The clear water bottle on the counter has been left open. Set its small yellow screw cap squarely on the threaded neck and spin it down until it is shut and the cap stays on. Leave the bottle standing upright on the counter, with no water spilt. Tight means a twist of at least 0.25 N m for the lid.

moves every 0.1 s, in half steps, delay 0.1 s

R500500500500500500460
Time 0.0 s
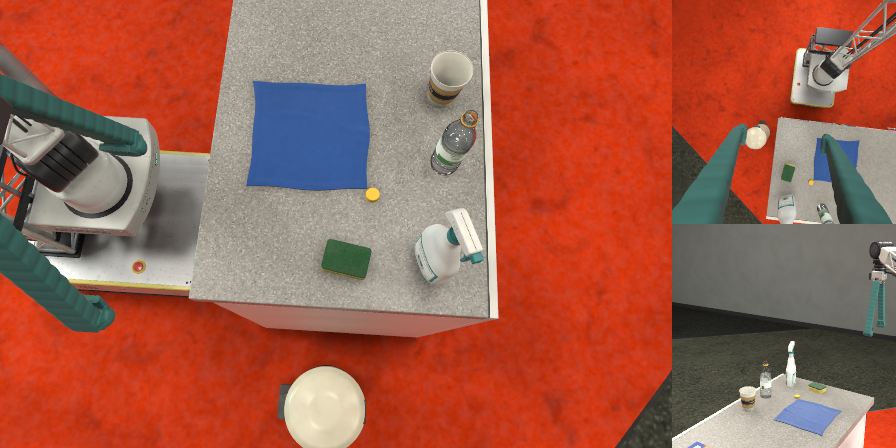C574 R432641288500600500506500600190e342593360

R511504507500494500460
R529508516500484500460
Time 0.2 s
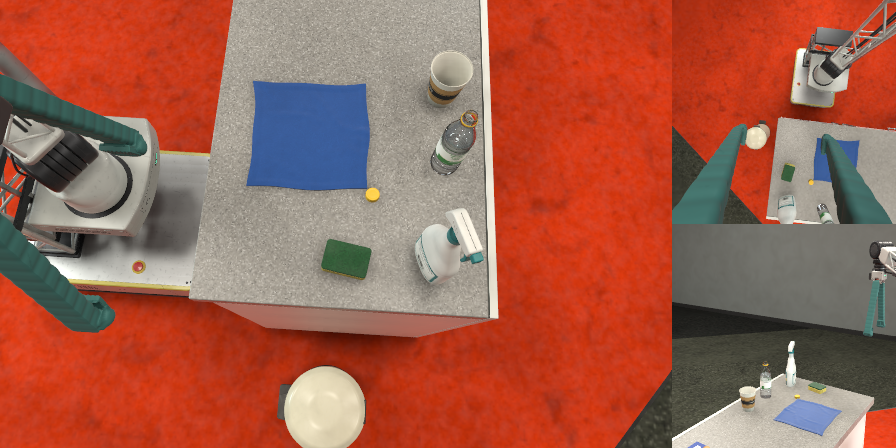C574 R432642288500600500504500600190e342593360

R553514527500472500500
R573520536500462500460
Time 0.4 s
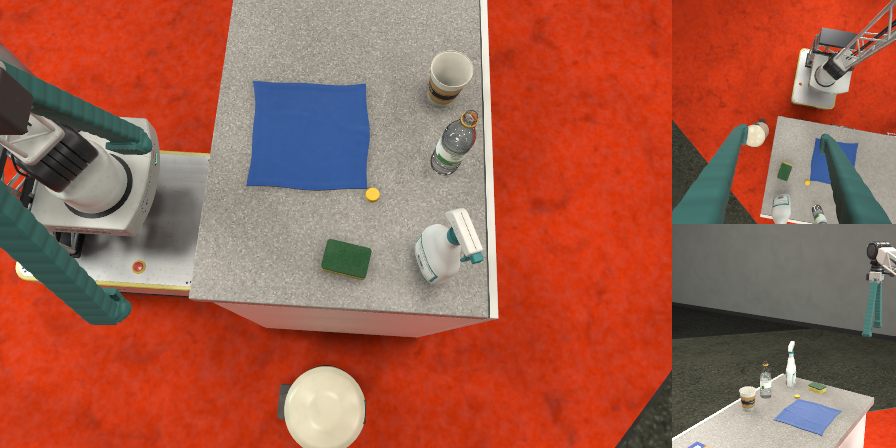C574 R438643291500600499494501600177e344593359

R589528545502454499460
R600534552502448499460
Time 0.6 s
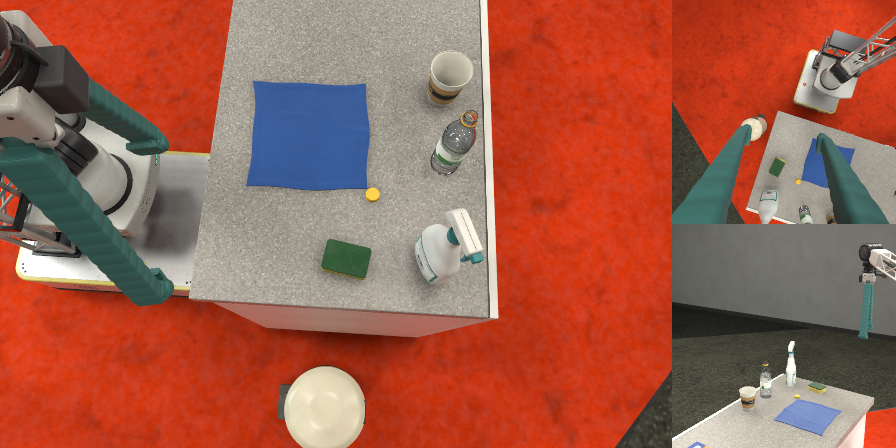C574 R447646296499600499477501597160e349594358

R604542553502444499460
R602544552503442497460
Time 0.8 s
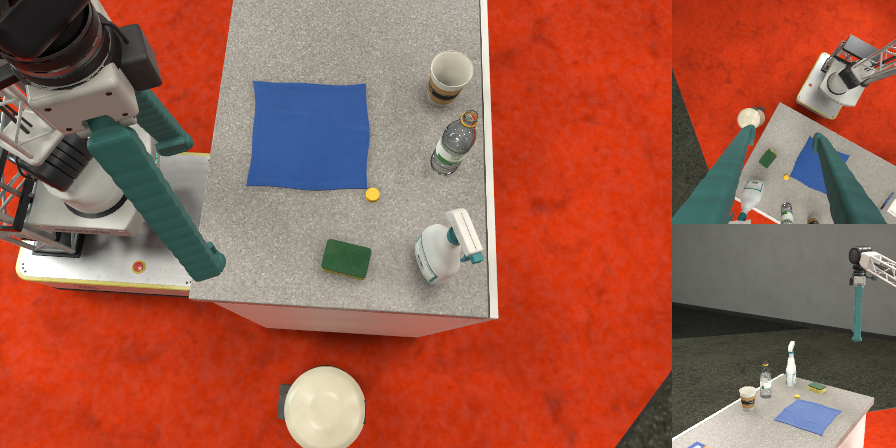C574 R458650301498600498458501591142e355595357

R603548548503442495460
R604552551505444495460
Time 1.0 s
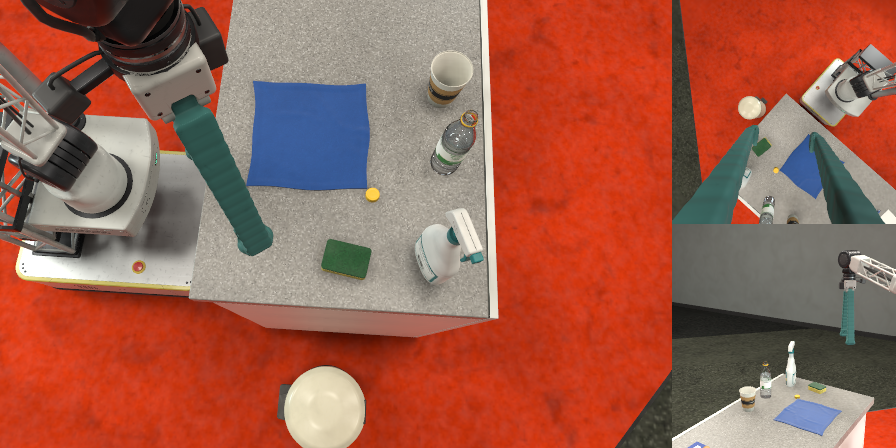C574 R469655307498600498439500579124e361596357

R602558550505444497460
R599562549503444497460
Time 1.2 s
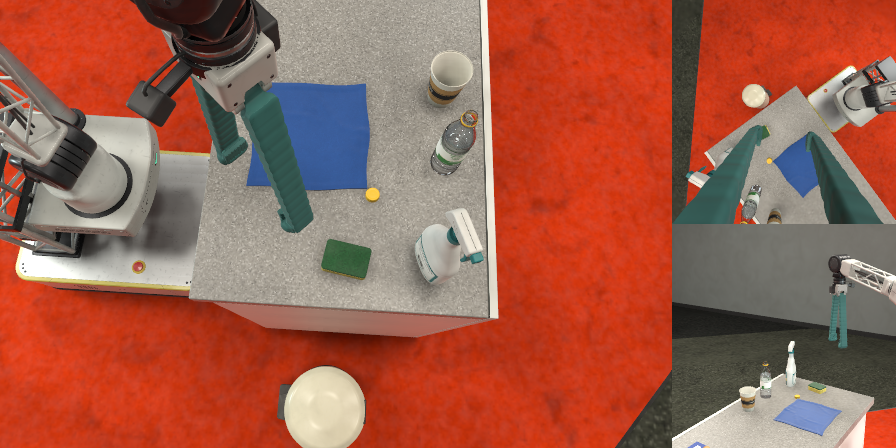C574 R480661312498600499424499565106e369598356

R593566548503442495460
R587572546503442495464
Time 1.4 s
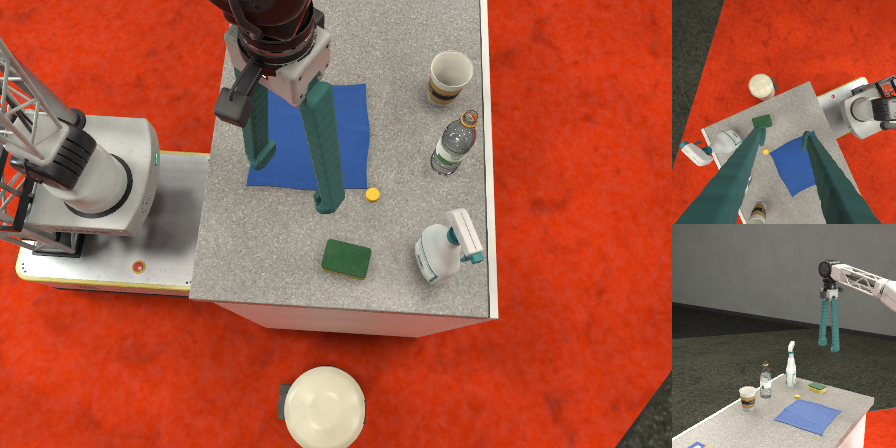C574 R491668317498600499412499547088e375599356

R582578543503444497500
R577582544503444497500
